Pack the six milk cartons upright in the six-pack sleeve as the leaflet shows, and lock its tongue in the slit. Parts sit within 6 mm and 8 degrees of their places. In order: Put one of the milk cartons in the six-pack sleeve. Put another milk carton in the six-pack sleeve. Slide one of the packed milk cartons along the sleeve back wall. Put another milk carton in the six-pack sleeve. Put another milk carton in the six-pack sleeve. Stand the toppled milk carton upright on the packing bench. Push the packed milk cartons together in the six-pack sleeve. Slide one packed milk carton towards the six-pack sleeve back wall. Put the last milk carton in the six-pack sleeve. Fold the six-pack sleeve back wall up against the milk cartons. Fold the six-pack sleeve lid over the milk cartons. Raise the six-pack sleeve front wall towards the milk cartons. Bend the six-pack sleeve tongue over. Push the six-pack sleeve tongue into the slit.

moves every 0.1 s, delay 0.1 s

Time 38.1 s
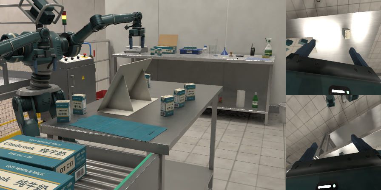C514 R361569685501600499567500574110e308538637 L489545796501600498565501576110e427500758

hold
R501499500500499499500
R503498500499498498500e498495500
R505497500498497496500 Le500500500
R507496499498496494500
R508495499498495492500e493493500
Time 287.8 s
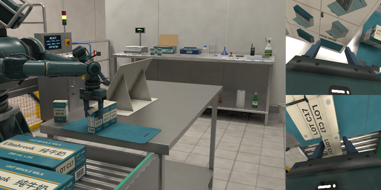C514 R448599571500600498590499456060e382541534 L447584669560578482471500404078e393568745

R495464505500504500500
R489474511500509500500e497485499
R483487517500514501503
R480495519500517501500
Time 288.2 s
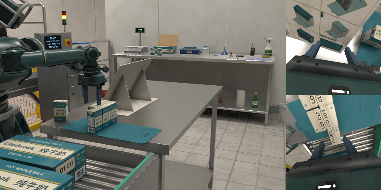C514 R445586575500600498585499448061e381535534 L447584669560578482471500404078e394569745

R479497520500518500500
R478498521501518500500
R478499521501518500500
R478499520500518500500
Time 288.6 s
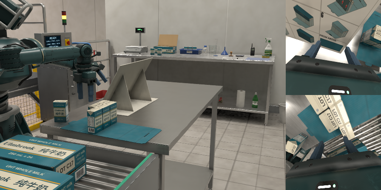C514 R436585583500600499569499427063e379534532 L447584669560578482471500404078e394569745

R478498520500518501504
R478498520500518501500
R478498521500519500500
R478499521501519500500
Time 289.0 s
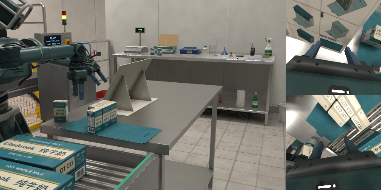C514 R427584591499600498547499412067e379532532 L447584669560578482471500404078e394569745

R477499521501518500500
R477498521500518501500e503492504
R478498520500518501500
R479499520500518500503
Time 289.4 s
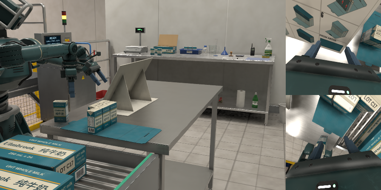C514 R418584599499600499525500403067e380531533 L447584669560578482471500404078e394569745

R479500519500517500500
R481501517501514500497
R482503514501511500500
R483507512500507501500
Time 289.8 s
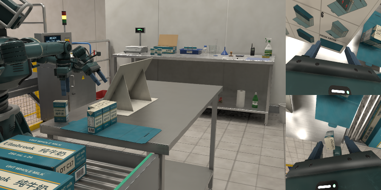C514 R409583606499600500501500400066e382529536 L447584669560578482471500404078e393568745

R485510509500504501500
R487511507
R490510505
R495506503
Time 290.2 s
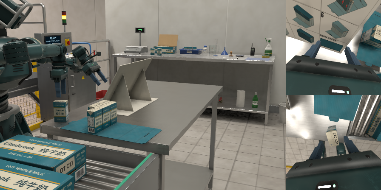C514 R402588611498600500494500400066e383530538 L447584669560578482471500404078e394568745

R498502501500500500500
hold
hold
R501504500500500500503
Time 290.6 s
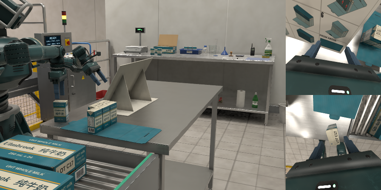C514 R401589611498600500494500400066e384530538 L447584669560578482471500404078e394568745

R501508500500500500496
R500513500500500500496
R500516500
R500517500500500500497
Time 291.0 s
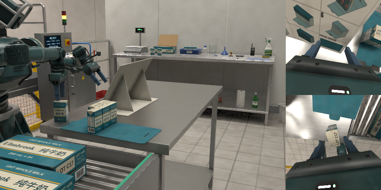C514 R401592611498600500494500400062e384532538 L447584669560578482471500404078e394568745

R501517500
R501515500500501500497e501504501
R500511500
R500505499
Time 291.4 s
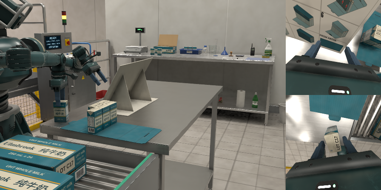C514 R402599611498600500493500400058e385535538 L447584669560578482471500404078e394569745

hold
hold
hold
R500500501500500500496
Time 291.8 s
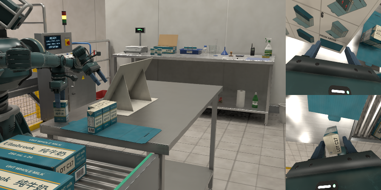C514 R401600611498600500493500400058e385535538 L447584669560578482471500404078e394569745

hold
R500500500500500500496
hold
R500500500500500500496
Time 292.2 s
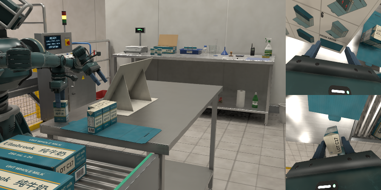C514 R402600611498600500493500400050e385535538 L447584669560578482471500404078e394569745

R500500500
R500500500500500500496
hold
R500500500500500500496
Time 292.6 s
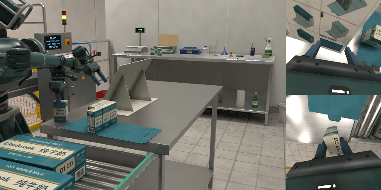C514 R401600611498600500493500400042e385535538 L447584669560578482471500404078e394569745

hold
R500500500500500500496
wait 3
R500496500
R500491500
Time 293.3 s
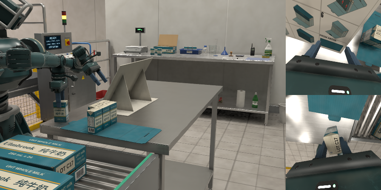C514 R401600611498600500493500400040e385535538 L447584669560578482471500404078e394569745

R501487500500499499500
R501486498500498500500
R503490496500495500500
R505495493500493500500
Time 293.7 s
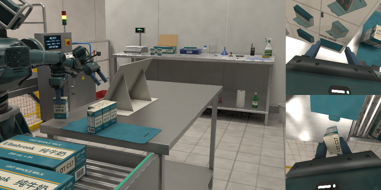C514 R402595610498600500497500400040e384533537 L447584669560578482471500404078e394569745

R507498491500490500500
R508499489500489500500
R508500488500487500500
R509500487500486500500
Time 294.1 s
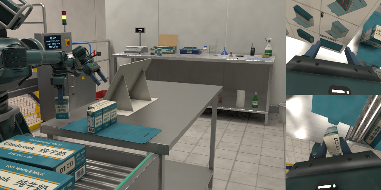C514 R405595606498600500513500401040e381534534 L447584669560578482471500404078e394569745

R509500487500486500500
R509500487500486500500
R509500487500486499500
R509499487500486499500
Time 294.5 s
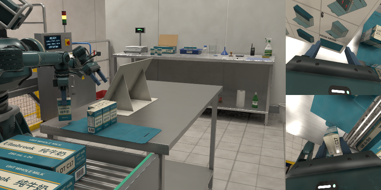C514 R409595601499600500533500406040e379535531 L447584669560578482471500404078e394569745

R509500488500486500500
R509500488499486500500
R510500487499486500500
R509500487500486500500
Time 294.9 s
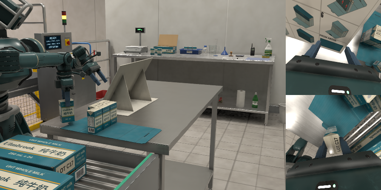C514 R413595595499600499552499415040e377536529 L447584669560578482471500404078e394569745

R509500487500486500500
R509500487500486500500e495498496
R509500487500486500500
R509499487500486500500
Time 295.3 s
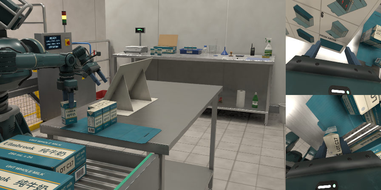C514 R417596591499600499567500426040e375536528 L447584669560578482471500404078e394569745

R509499488500486500500
R509500487500486500500
R509500487500486500500
R509499487500487500500
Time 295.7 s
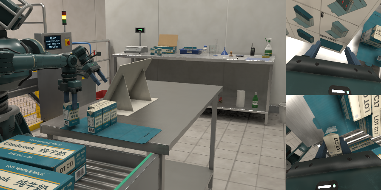C514 R421596585499600499582500443040e373537526 L447584669560578482471500404078e394569745

R510500488500488499500
R512501488500490499500
R517502488500494500500
R521502490
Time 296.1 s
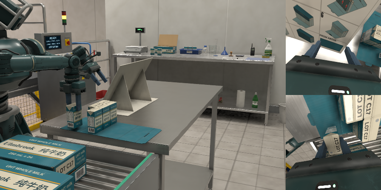C514 R425596580500600499589500455040e373538525 L447584669560578482471500404078e394569745

R520502492
R516502494
R512503498
R508503501
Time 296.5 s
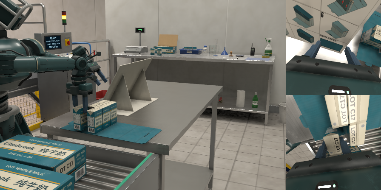C514 R434598577499600499590500456040e376539528 L447584669560578482471500404078e394569745

R504501502
R501500501
hold
hold
hold
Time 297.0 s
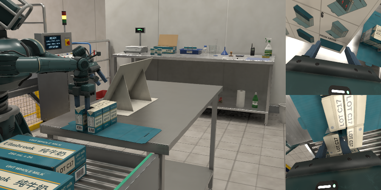C514 R435599578500600499590500456040e377539529 L447584669560578482471500404078e394569745

R500499501
R500500501
R500501502
hold
R500501501
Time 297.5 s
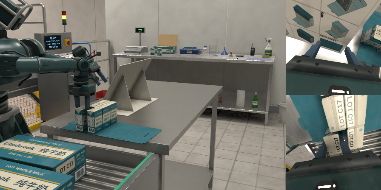C514 R435599578500600499590500455040e377540529 L447584669560578482471500404078e394569745

R500502501
R500502500
R500502500
R500499500
hold
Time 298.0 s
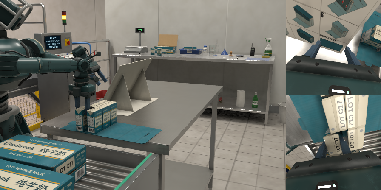C514 R435600578500600499590500456040e377540529 L447584669560578482471500404078e394569745

hold
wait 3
R500500500500499500514
R500500500500499500506
R500500500500500500500
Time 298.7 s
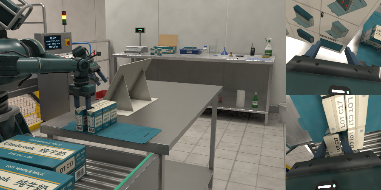C514 R435600578500600499590500456051e377540529 L447584669560578482471500404078e394569745

hold
hold
hold
R500498500
R500496500
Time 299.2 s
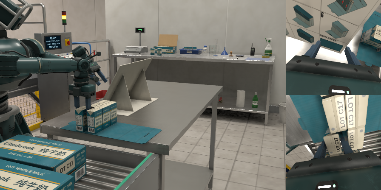C514 R435599578500600499590500456046e377540529 L447584669560578482471500404078e394569745

R500493500
R500491500
R500489500
R500487500
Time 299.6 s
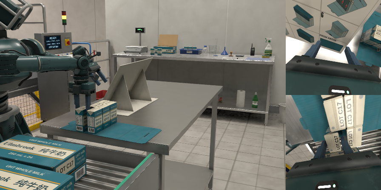C514 R435596578500600499590500456046e377538529 L447584669560578482471500404078e394569745

R500487500
R501487499499500500531
R504490497
R507493496500500500540
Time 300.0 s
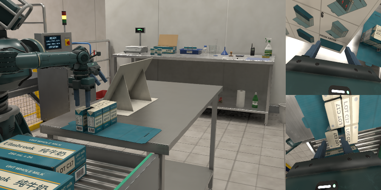C514 R436591578500600498590499456055e377536530 L447584669560578482471500404078e394569745

R508496495500500501540
R509498494500500500540
R509500495500500500535
R509502495500500500528
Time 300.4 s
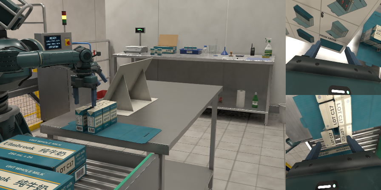C514 R439590576499600498590500456091e378536531 L447584669560578482471500404078e394569745

R507503497
R505503498
hold
hold
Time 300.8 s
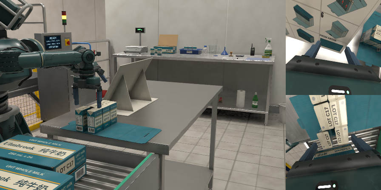C514 R442590575499600498590500456110e379537532 L447584669560578482471500404078e394569745

hold
R500504500
R500508499
R500514499
R500517500
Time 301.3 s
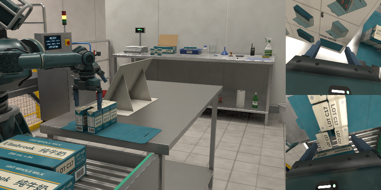C514 R442593575499600498590500456110e379537532 L447584669560578482471500404078e394569745

R500520501
R500521500
R500521500
R500521500
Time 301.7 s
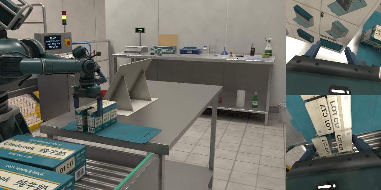C514 R442602575499600498590500456110e380542532 L447584669560578482471500404078e394569745

R501520500
R500519500
R500515500
R500510500
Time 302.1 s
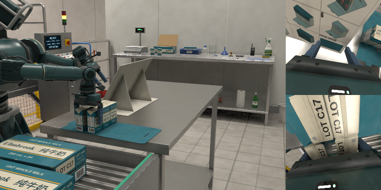C514 R442610575499600498590500456110e380545532 L447584669560578482471500404078e394569745

R500505500
hold
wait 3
R501499500
R501499500500500499497
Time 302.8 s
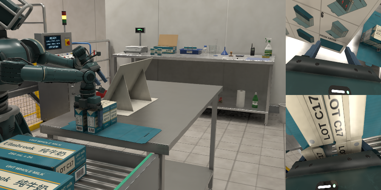C514 R442612575499600498590500456110e380546532 L447584669560578482471500404078e394569745

R502500500500500499508
hold
R502500500500500500497
hold
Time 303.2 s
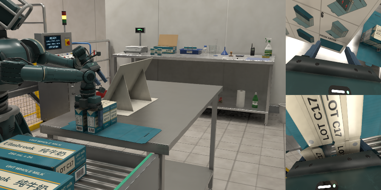C514 R442611575500600498590499456108e380546532 L447584669560578482471500404078e394569745

R502500499501500500497
R502500499
R502500499500500500497
R502500499
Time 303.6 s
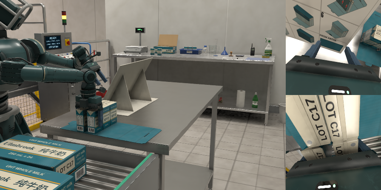C514 R443611574500600499590500456103e380546532 L447584669560578482471500404078e394569745

R502499499500500500497
R502499499
R502500500500501500497
hold
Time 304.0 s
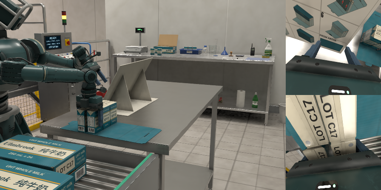C514 R444611574500600499590500456094e381546533 L447584669560578482471500404078e394569745

R501500500500500500497
hold
R500500500500500500497
hold
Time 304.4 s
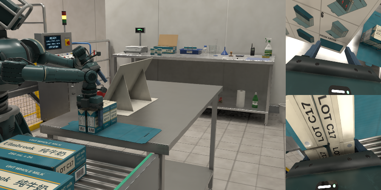C514 R444611574500600499590500455091e381546533 L447584669560578482471500404078e394569745

R500500500500500500497
hold
hold
R500500499500500500497
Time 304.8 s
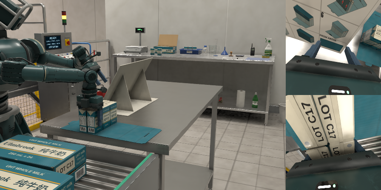C514 R444611574500600499589500455085e381546533 L447584669560578482471500404078e394569745

hold
R500500500500500500497
hold
R500501500500500500497
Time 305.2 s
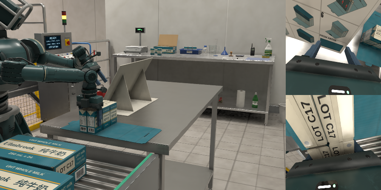C514 R444611574500600499589500455080e381546533 L447584669560578482471500404078e394569745

hold
hold
R500500500500500500496
R500500500500500500508
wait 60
R500500500500500500516
hold
hold
hold
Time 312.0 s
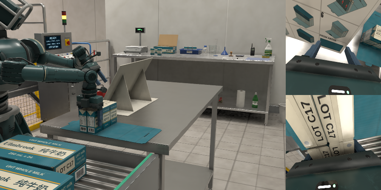C514 R444611574500600499590500455094e381546533 L447584669560578482471500404078e394569745

hold
hold
R500486500
R500470500500500500504
R500456501e498477499
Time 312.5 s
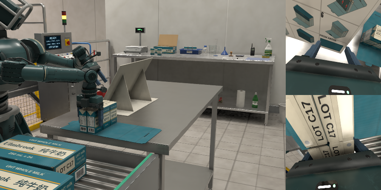C514 R444607574500600499590500455096e381544532 L447584669560578482471500404078e394569745

R499452501
R500455501
R500465501
R500480500
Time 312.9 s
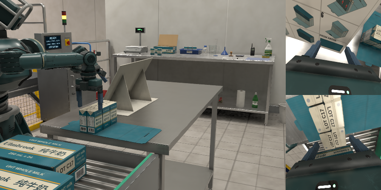C514 R444588574500600499590500455100e380535533 L447584669560578482471500404078e394569745

R500493500
hold
hold
hold
hold
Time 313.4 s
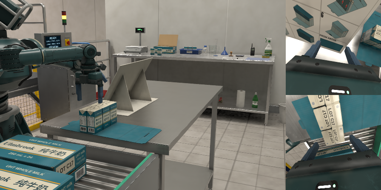C514 R444585574500600499590500455100e380534533 L447584669560578482471500404078e394569745

R502500498501501499496
R504500495502501498500
R506499491504502497495
R508499490506503496500
R510499487507504496495
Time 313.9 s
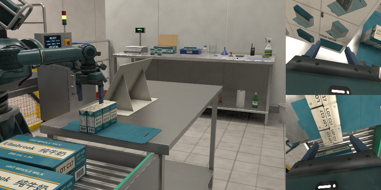C514 R446585572503600503588499453095e378535531 L447584669560578482471500404078e394569745

R512498484508505495495
R514497482509505494495
R515497479510506493495
R516497478511506493495
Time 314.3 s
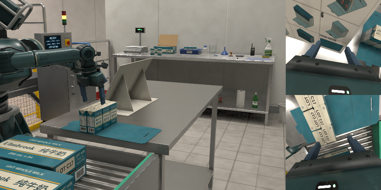C514 R451584565511598515585499447085e375538527 L447584669560578482471500404078e394569745

R517497478511506492495
R516499480511506492495
R514503481511506492495
R511509484511505492495
